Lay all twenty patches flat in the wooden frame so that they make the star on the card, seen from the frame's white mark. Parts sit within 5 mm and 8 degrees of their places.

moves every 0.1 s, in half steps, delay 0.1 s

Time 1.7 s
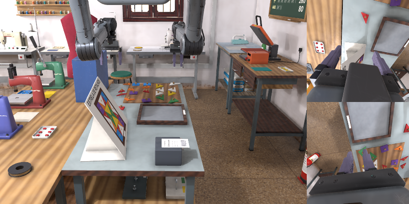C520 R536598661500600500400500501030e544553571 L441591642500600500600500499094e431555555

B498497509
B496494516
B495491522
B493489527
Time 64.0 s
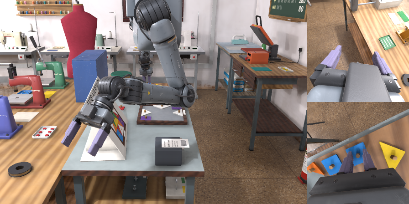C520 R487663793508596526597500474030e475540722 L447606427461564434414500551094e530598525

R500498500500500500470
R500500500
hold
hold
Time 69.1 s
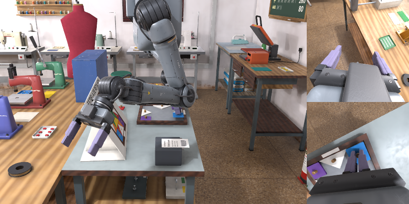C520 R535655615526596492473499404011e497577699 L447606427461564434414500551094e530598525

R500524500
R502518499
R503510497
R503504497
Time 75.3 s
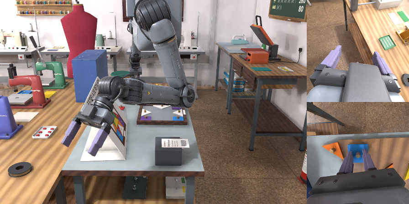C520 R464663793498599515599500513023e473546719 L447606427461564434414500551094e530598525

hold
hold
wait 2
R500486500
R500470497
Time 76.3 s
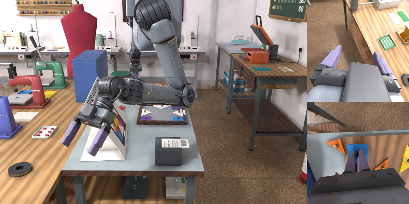C520 R464655790498599516599500513011e471532723 L447606428461564434414500551094e530598525

R523490387
R525496377e493438498
R528500374e500450497
R527502373
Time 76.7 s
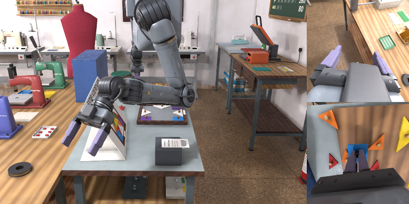C520 R469652766498599516599500513011e468514723 L447606427461564434414500551094e530598525

R527502373
R526500376499502498500
R526500376
R525502377
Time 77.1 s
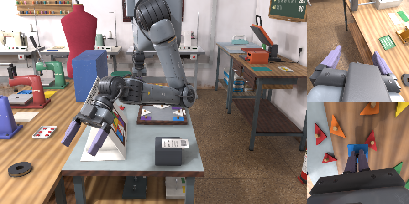C520 R475652738498599516599500512011e468508723 L447606427461564434414500551094e530598525

R525502374
R525502374
R526500376
R526502376
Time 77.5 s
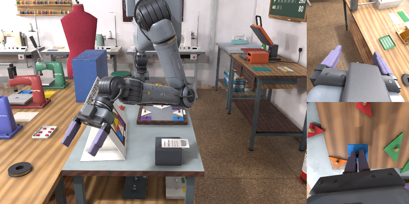C520 R480652710498599516599500512011e468511723 L447606427461564434414500551094e530598525

R526504376
R525506377498502501500
R523508381
R523510392
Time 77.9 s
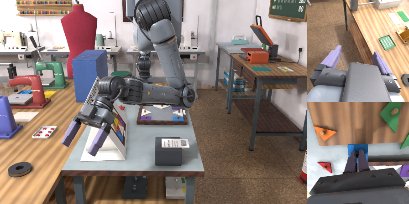C520 R486653682498599515599500512011e471525724 L447606427461564434414500551094e530598525

R520508413
R514508437
R507506465
R501502486
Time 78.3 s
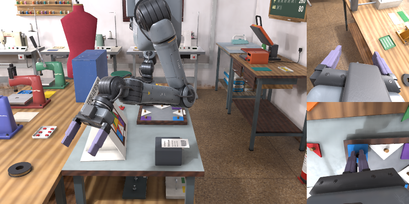C520 R490654662498599515599500511011e476543721 L447606427461564434414500551094e530598525

hold
R500500500
hold
hold
R501510502
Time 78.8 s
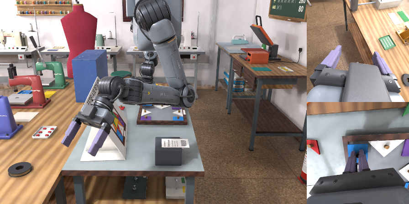C520 R491655660498599515599500511011e477546720 L447606427461564434414500551094e530598525

R503518503
R501524502
R500524500
R498518501
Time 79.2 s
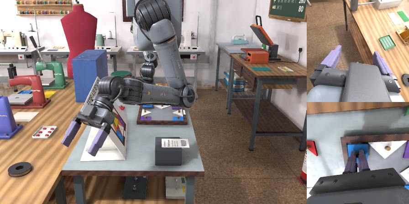C520 R491658661498599515599500511011e477547719 L447606427461564434414500551094e530598525

R498510504
R498504504
R500500503500500500519
R500500500
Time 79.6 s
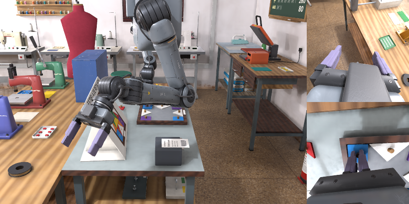C520 R491661662498599515599500511011e477548719 L447606427461564434414500551094e530598525

hold
hold
hold
hold
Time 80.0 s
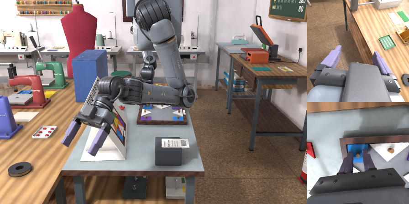C520 R491661662498599515599500511030e477548719 L447606427461564434414500551094e530598525

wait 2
R500490500
R498478501
R490472504
R476472503497500500500
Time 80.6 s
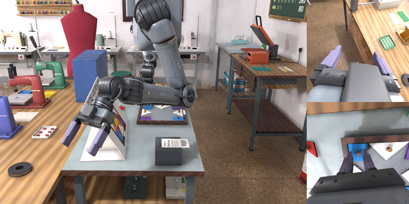C520 R490658662498599515599500511030e477547720 L447606427461564434414500551094e530598525

R451480505494500500500
R433488508493500498500
R417494512490500498500
R403502514490500498500
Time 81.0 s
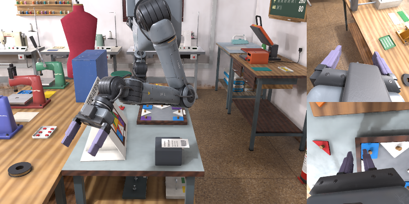C520 R478654663498599510599500512030e471538722 L447606427461564434414500551094e530598525

R398510517490500498500
R400514516490500498500
R416514513492500497500
R437514507493500498500
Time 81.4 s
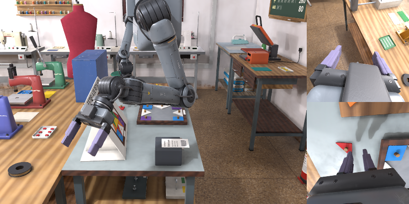C520 R456656667499600503599500512030e467534722 L447606427461564434414500551094e530598525

R461512505
R481506503497500500500
R493502501
hold
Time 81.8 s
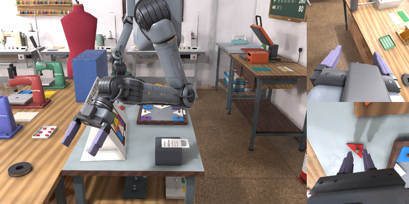C520 R449658668500600500599500512030e465535721 L447606427461564434414500551094e530598525

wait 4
R502500499
hold
hold
R500502500
R500514500
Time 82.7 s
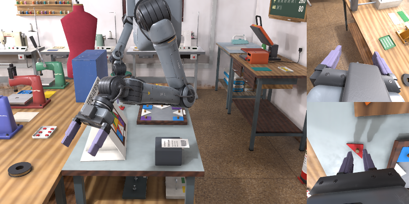C520 R449658667500600500599500512030e465535721 L447606427461564434414500551094e530598525

R499524498
R500530497
R500530500
R499520498
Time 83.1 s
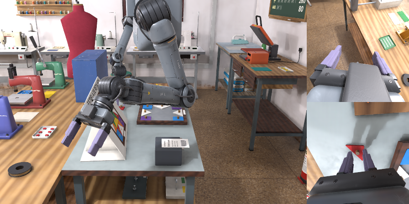C520 R449663667500600500599500512030e465539720 L447606427461564434414500551094e530598525

hold
hold
R498498501500500500470
R500500500
R500502500
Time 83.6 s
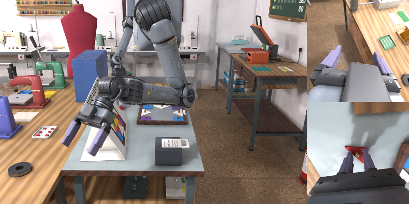C520 R449665667500600500599500512030e465541720 L447606427461564434414500551094e530598525

hold
hold
hold
hold
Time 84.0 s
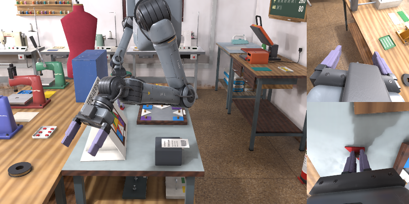C520 R449666667500600500599500512012e465541720 L447606427461564434414500551094e530598525

hold
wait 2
R500482500
R502462499
R510454496
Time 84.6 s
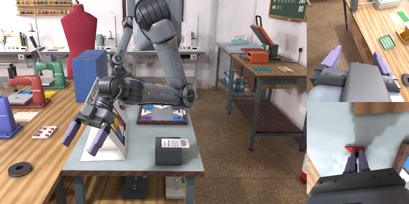C520 R449664667500600500599500512011e465540720 L447606427461564434414500551094e530598525

R528454489
R558464475500496500500
R586478464500494500500
R604490454500494500500
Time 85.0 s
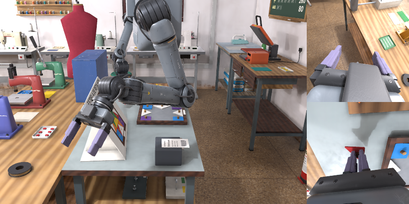C520 R456654664500600500599500513011e466533722 L447606428461564434414500551094e530598525

R611498451500494500500
R609504452500494500500
R601508457500494500500e532552491
R580508467
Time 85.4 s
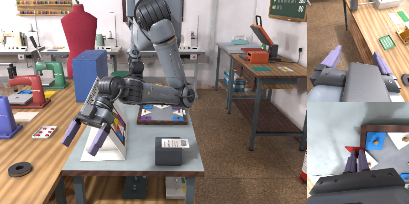C520 R479653654501600500598499518011e471539721 L447606427461564434414500551094e530598525

R557506477501498502500
R532504488501498502500
R512502495
R502502499
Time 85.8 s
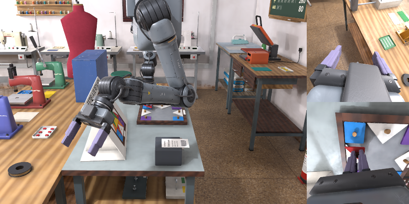C520 R493655648501600501598499520011e477548719 L448606427461564434414500551094e530598525

hold
hold
hold
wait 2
R497500500
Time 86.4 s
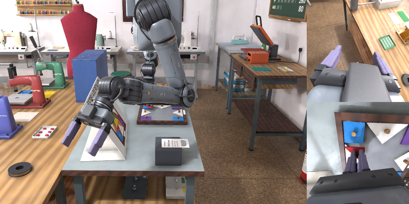C520 R493655648500600500598500520011e478549719 L447606427461564434414500551094e530598525

hold
hold
hold
R503508500
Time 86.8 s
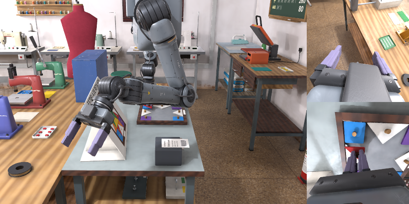C520 R493655648500600500598500520011e478549719 L447606427461564434414500551094e530598525

R503518500500498500500
R503524500
R498524501
R496518501
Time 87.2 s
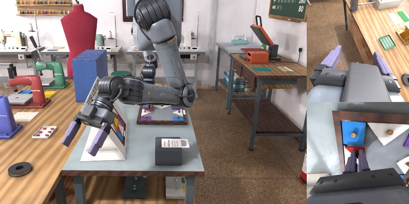C520 R494659648500600501598500521011e478551718 L447606427461564434414500551094e530598525

R494510502
R494504502
R497502503500500500519
hold
